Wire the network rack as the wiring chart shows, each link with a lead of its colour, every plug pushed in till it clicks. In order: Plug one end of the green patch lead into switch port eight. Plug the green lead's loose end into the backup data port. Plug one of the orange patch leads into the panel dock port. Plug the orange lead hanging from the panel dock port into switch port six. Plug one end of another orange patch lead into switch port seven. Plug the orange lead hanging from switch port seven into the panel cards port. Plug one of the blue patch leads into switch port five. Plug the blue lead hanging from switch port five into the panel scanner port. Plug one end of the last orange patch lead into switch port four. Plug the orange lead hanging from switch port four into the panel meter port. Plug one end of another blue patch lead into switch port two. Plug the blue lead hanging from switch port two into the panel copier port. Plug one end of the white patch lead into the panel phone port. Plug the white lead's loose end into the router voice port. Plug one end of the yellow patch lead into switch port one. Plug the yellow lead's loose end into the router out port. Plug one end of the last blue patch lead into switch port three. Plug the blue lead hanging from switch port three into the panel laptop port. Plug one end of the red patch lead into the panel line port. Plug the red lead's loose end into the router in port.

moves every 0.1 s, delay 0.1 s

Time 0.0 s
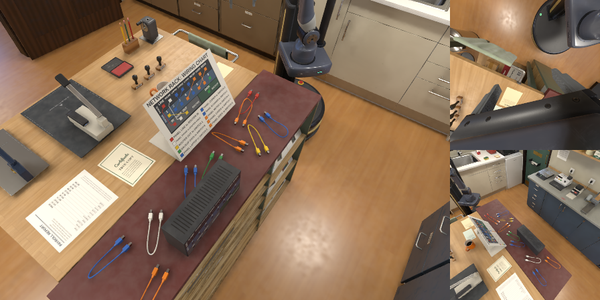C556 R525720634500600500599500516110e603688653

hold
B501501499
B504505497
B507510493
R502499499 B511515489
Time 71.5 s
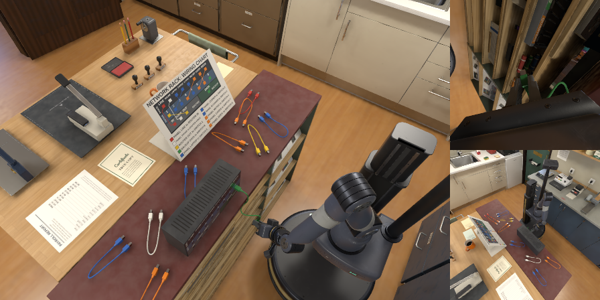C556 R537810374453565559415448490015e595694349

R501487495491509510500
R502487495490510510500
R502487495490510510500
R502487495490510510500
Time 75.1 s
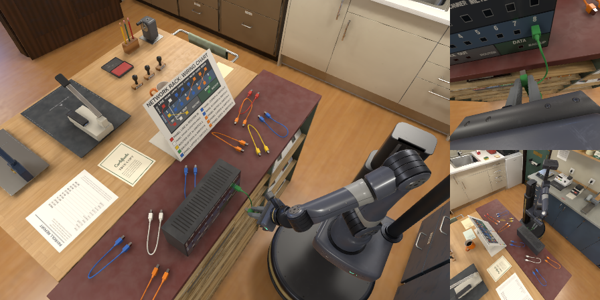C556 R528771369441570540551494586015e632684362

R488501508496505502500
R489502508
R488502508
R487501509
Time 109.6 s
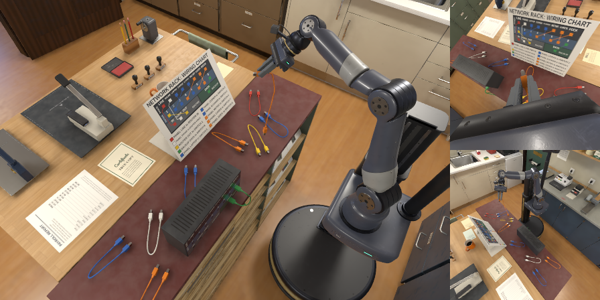C556 R534687466433574493490500600013e618652398

hold
hold
hold
hold
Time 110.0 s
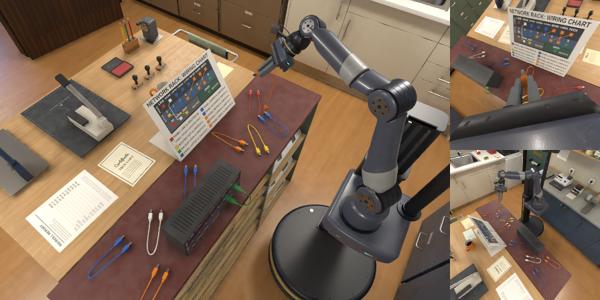C556 R534687466433574494490500600013e618652398

R501500496499500501500
R503500493498500501500
R505499487496499503500
R506499481494499504500
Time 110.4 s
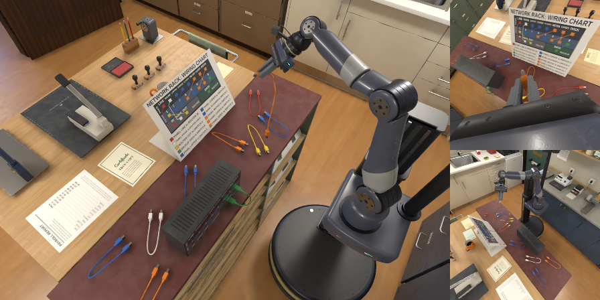C556 R535688465433574493490501600013e619651398

R509499475492499505500
R511499471490498506500
R511499469489498507500
R510500468489499507500
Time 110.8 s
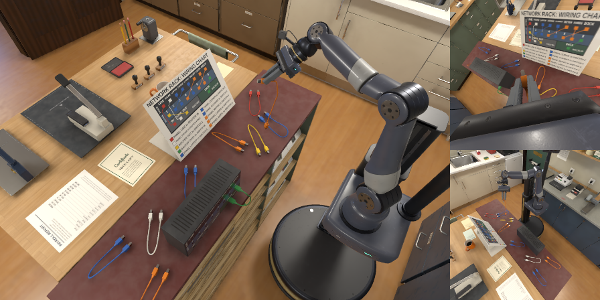C556 R538687455428567483488512599013e623649392

R510500468490500507500
R512499468489500508500
R512499468489500508500
R511499468490500508500
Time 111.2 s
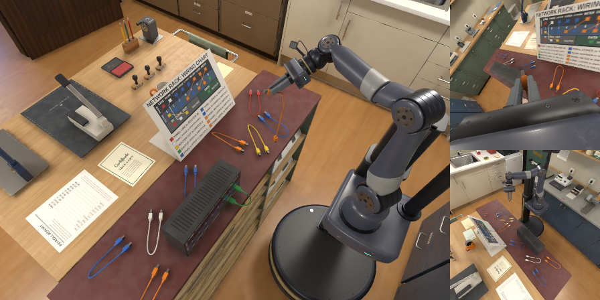C556 R543687441421555473485526595013e629647383

R511499468490500508500
R510499470489501508500
R508500469489501508500
R506500467489500509500
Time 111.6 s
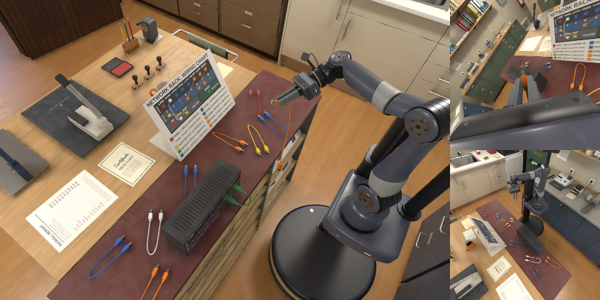C556 R548687428414539466482539590013e634646374

R503502467488499508500
R500505467488499508500
R496507467487498507500
R494508469486497506500
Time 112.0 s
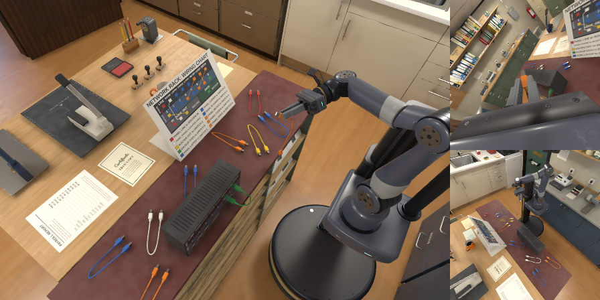C556 R549688414411522461477551583013e638646366

R493509470486496505500
R493510470486496505500
R493510470486496504500
R493510471486496503500
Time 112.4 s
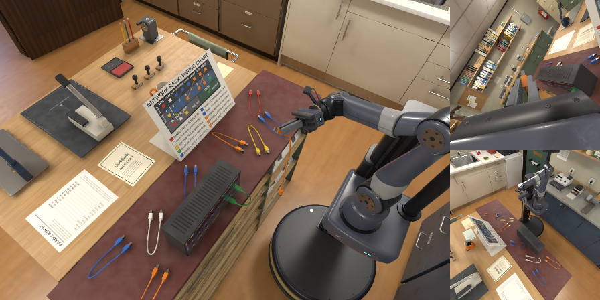C556 R546692401412505454468565569013e638646367

R493512473486496502500
R493513476487496501500
R496508486492498501500
R499502495
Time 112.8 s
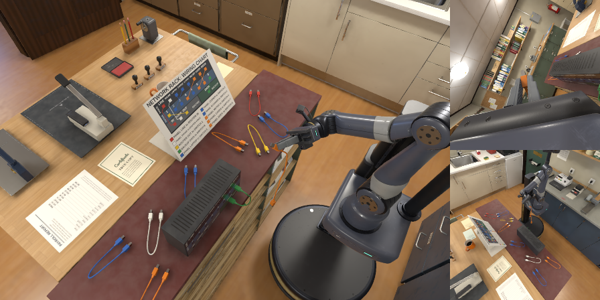C556 R543697389414492449462577552013e635645371

R500500499
hold
hold
hold
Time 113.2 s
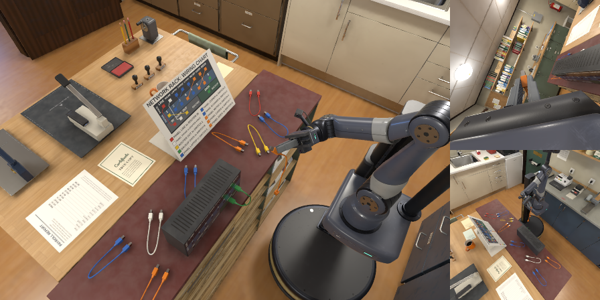C556 R543698388415491449462577550013e635645372

R499500501
hold
hold
R500500500
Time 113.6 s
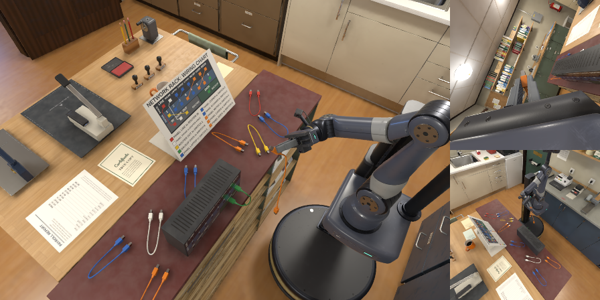C556 R543698388415491449462577550013e634645372

hold
hold
R497508493494500499500
R494517487488500498500
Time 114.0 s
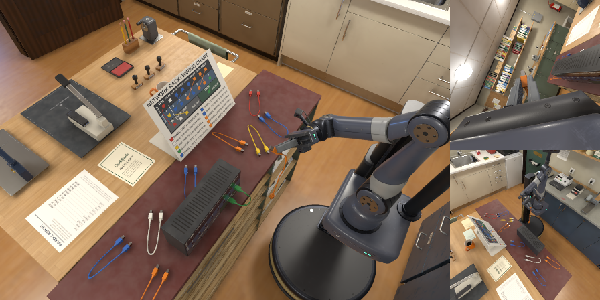C556 R543698388415491449462577550013e634645372

R494523486485500497500
R494526489484502496500
R495529492485503495500
R495530494486504493500
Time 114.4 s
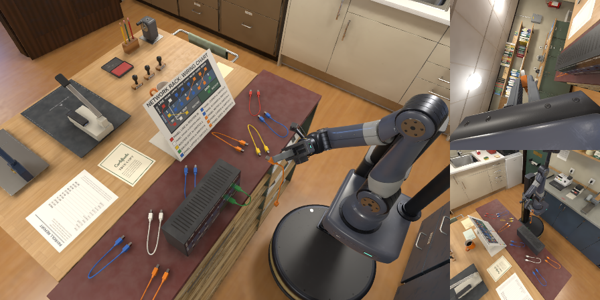C556 R541707383413484453466588533013e627646379

R493531495487504493500
R492531496489505493500
R492532496490505492500
R493533496490505492500
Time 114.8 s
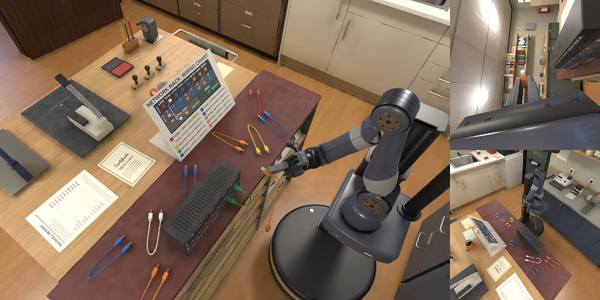C556 R538720381409484461476596517013e614650387

R493533496492505492500
R493532496493505492500
R494531496494505492500
R494530496495504492500
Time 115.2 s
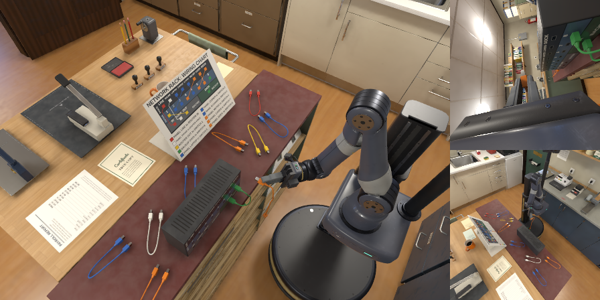C556 R535734379405491470489599506013e599656391

R492525499497503494500
R490520502498503495500
R488517506
R486513509499501498500
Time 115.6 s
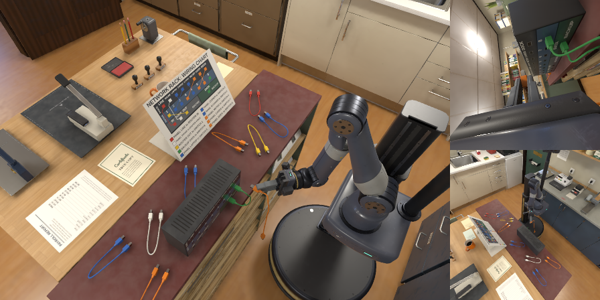C556 R531746379403499475498600501013e589662393

R485510511
R486507510
R488506508
R489504507
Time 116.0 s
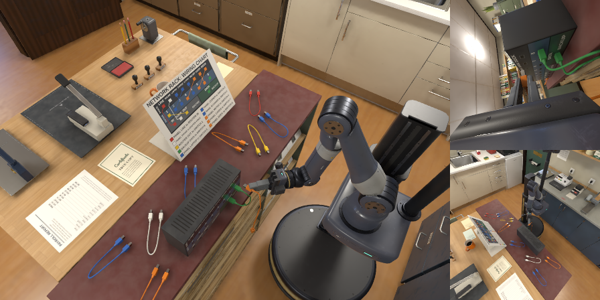C556 R525750383403500476500600500013e584666396

R491502506
R494501504
R496500503
hold
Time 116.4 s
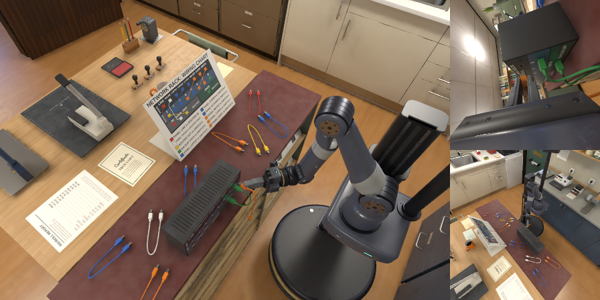C556 R521752386403500476500600500013e583667397

R499499500
hold
hold
hold
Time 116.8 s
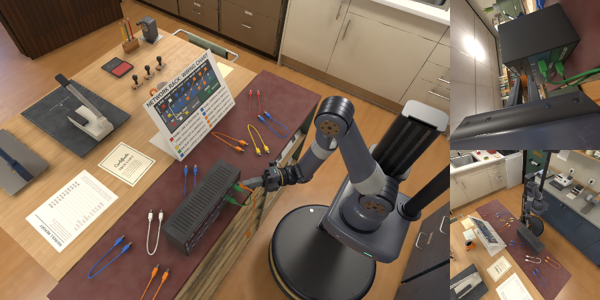C556 R520752386403500476500600500013e583667397

hold
hold
R501500500
hold
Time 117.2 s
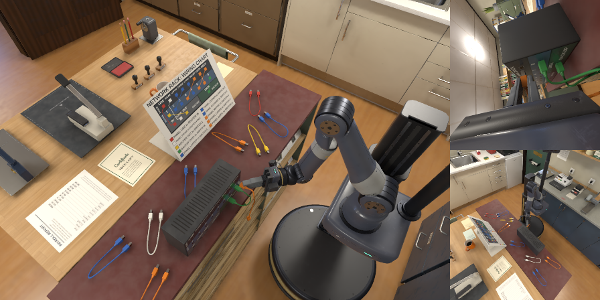C556 R520752386403500476500600500013e583667397

hold
hold
hold
hold
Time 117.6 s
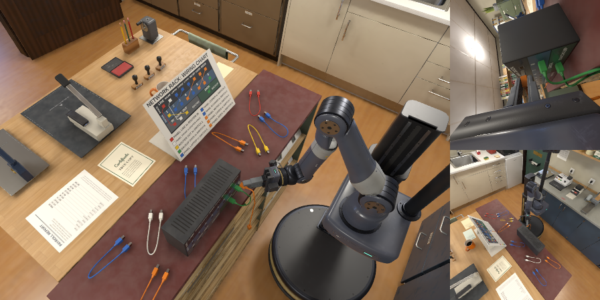C556 R520752386403500476500600500013e583667397

hold
hold
hold
hold
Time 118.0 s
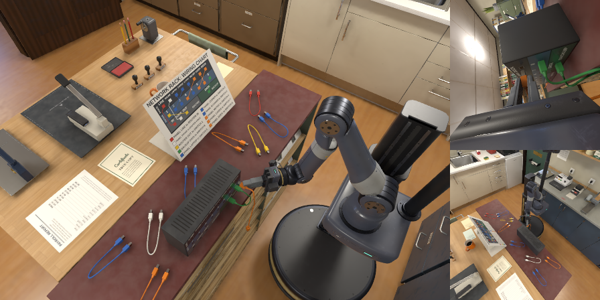C556 R520752386403500476500600500013e583667397

hold
hold
hold
hold
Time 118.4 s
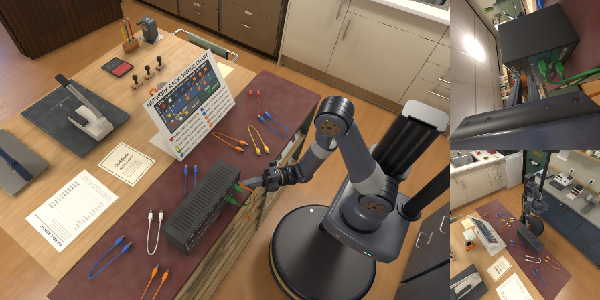C556 R520752386403500476500600500013e583667397

hold
hold
hold
hold
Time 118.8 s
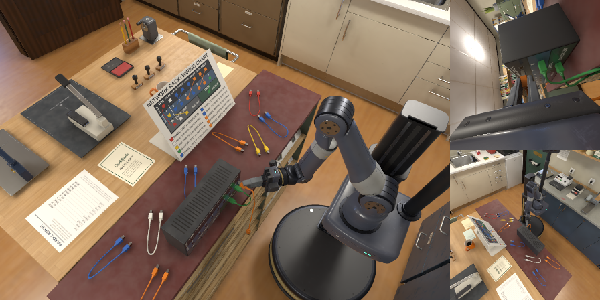C556 R520752386403500476500600500013e583667397

hold
hold
hold
R499499500
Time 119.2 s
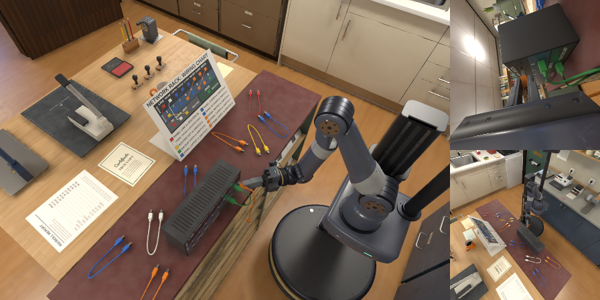C556 R520752386403500476500600500013e583667397

R497499500
R497499501
hold
hold
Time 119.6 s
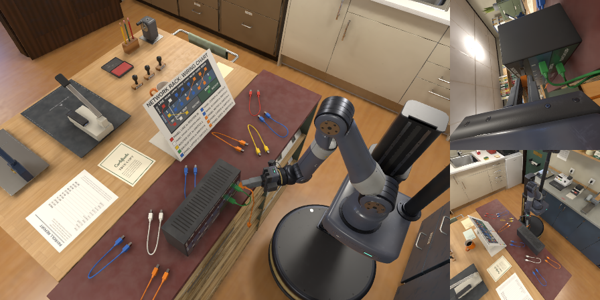C556 R519752386403500476500600500013e583667397

R499499500
R498499501
hold
R499499501
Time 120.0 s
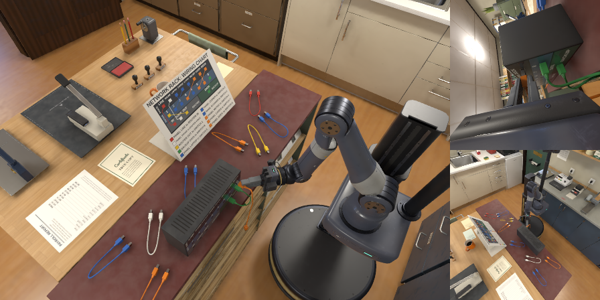C556 R519751387403500476500600500013e583667397

R499499501
R498500501
R498500501
R498500501
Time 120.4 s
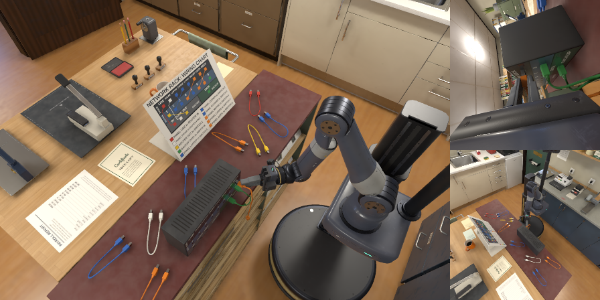C556 R518751387403500476500600500013e583667397

R498499501
R497499501
R497499501
R497499501
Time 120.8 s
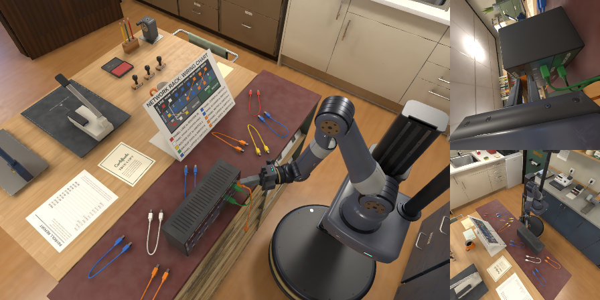C556 R517751388403501476501600500013e583667397

R497499501
R497500501
R497500502
R496500502
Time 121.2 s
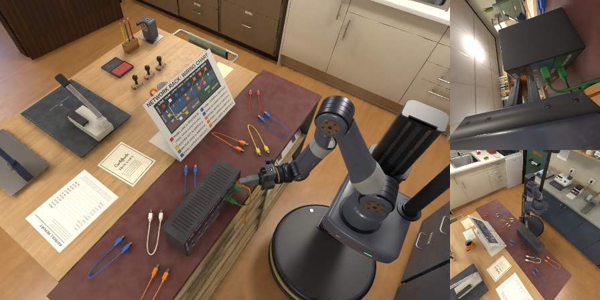C556 R517751388403500476500600500013e583667397

R496500502500501500500
R496500503
R495500503
R495500503
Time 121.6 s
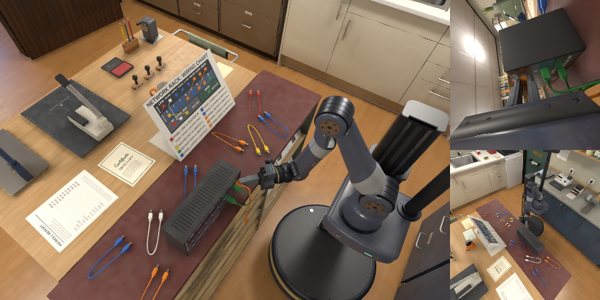C556 R516751388403500476500600500013e583668398

R495500503
R495500502
hold
hold
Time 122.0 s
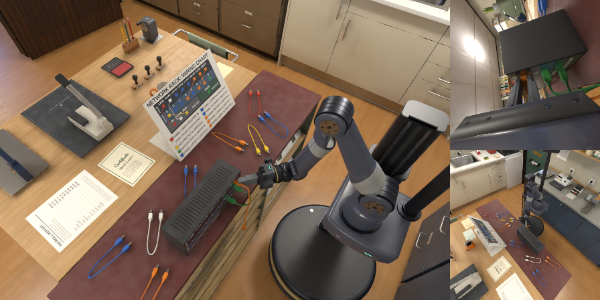C556 R516751389403500476500600500013e583668398

R497500501
R499499500
R500499499
R502500498
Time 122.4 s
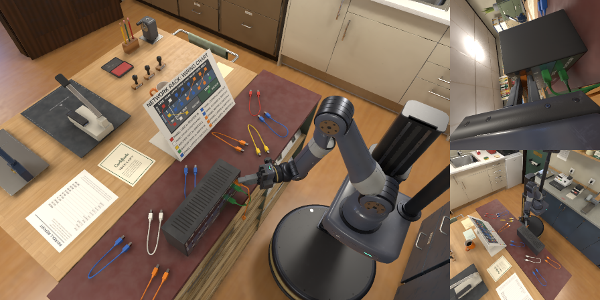C556 R516751389403500476500600500013e583668398

hold
hold
hold
hold
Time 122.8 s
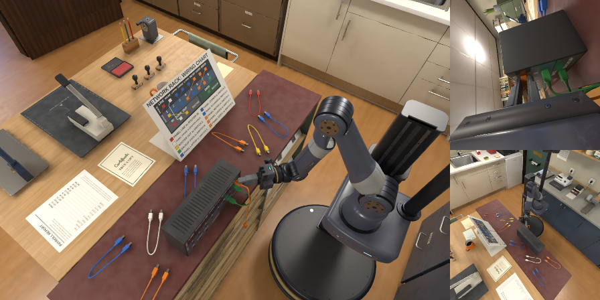C556 R515751389403500477500600500013e583668397

hold
hold
hold
hold
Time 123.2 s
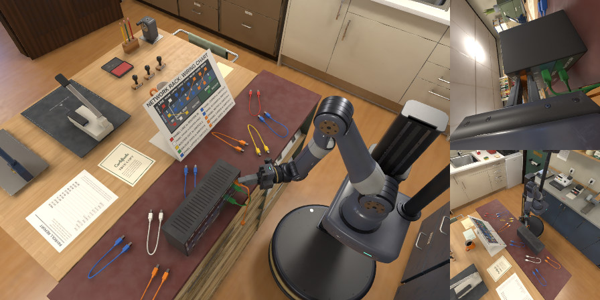C556 R515751389403500477500600500013e583668397

hold
hold
hold
hold
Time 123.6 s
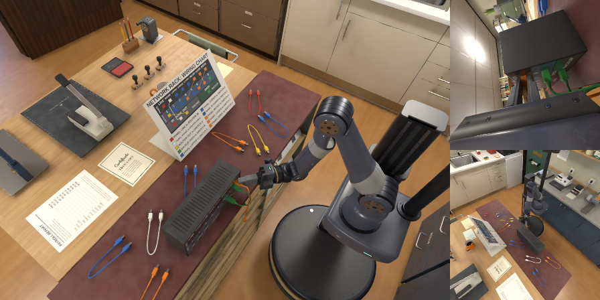C556 R515751389403500477500600500013e583668397

hold
hold
hold
hold
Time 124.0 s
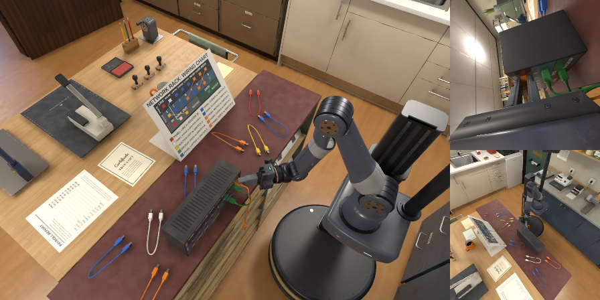C556 R515751389403500477500600500013e583668397

hold
hold
hold
hold
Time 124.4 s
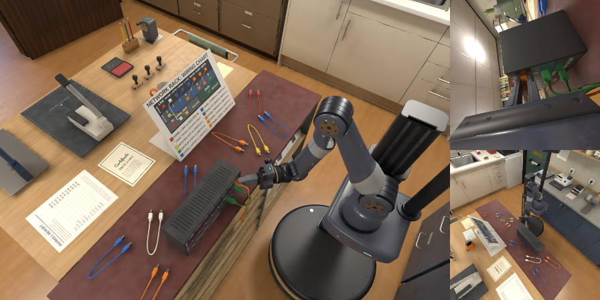C556 R515751389403500477500600500013e583668397

hold
hold
hold
hold
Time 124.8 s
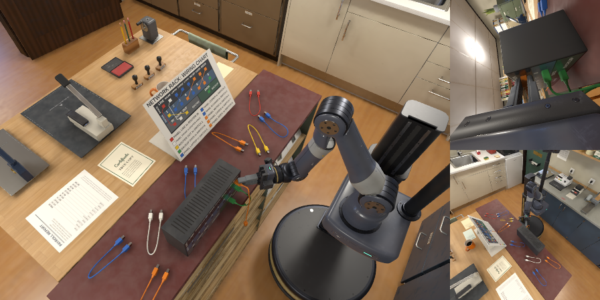C556 R515751389403500477500600500013e583668397

hold
hold
hold
hold
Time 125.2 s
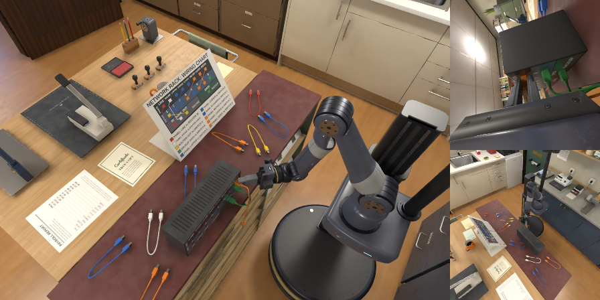C556 R515751389403500477500600500013e583668397

hold
hold
hold
hold
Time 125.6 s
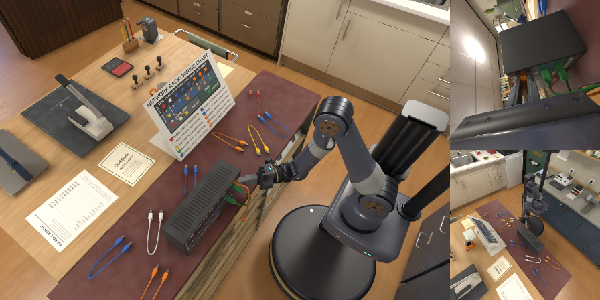C556 R515751389403500477500600500013e583668397

hold
hold
hold
hold
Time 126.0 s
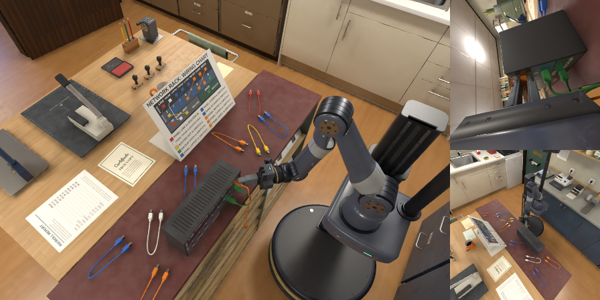C556 R515751389403500477500600500013e583668397

hold
hold
hold
hold
